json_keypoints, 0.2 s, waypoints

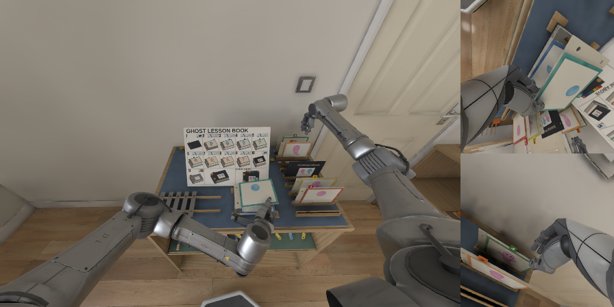R 781 -596 977, 0 0 -100, 98 -18 0, 19, tips 16 33 134, 24 68 136, 7 68 135, -11 69 131. L 442 -248 888, 77 -64 4, 4 11 99, 0, tips 17 -42 134, 25 -58 136, 7 -58 135, -11 -46 60. Base. Head -12 41. Camera 138 -21 1466, 73 -15 -67, -20 -98 0
{"right": {"points": [781.2, -595.5, 1097.2, 762.2, -592.0, 977.2, 800.2, -599.1, 977.2], "thumb": [15.6, 33.1, 134.5], "index": [24.5, 67.7, 135.6], "middle": [6.5, 68.0, 135.3], "ring": [-10.9, 68.8, 131.1]}, "left": {"points": [349.6, -171.9, 883.4, 442.4, -247.3, 897.7, 441.6, -249.5, 877.8], "thumb": [17.1, -41.5, 134.0], "index": [25.0, -57.7, 135.5], "middle": [7.2, -57.7, 134.7], "ring": [-10.7, -46.2, 60.1]}, "base": [0.0, 0.0, 0.000], "head": [-0.205, 0.724]}

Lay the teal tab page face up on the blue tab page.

{"right": {"points": [781.2, -595.5, 1097.2, 762.2, -592.0, 977.2, 800.3, -599.1, 977.2], "thumb": [15.7, 33.3, 134.8], "index": [24.5, 67.9, 135.6]}, "left": {"points": [350.2, -171.3, 882.9, 442.2, -247.5, 897.9, 441.5, -249.6, 878.0], "thumb": [18.7, -58.4, 127.3], "index": [23.1, -45.6, 130.5], "middle": [6.2, -52.2, 131.6], "ring": [-10.6, -45.8, 60.2]}}
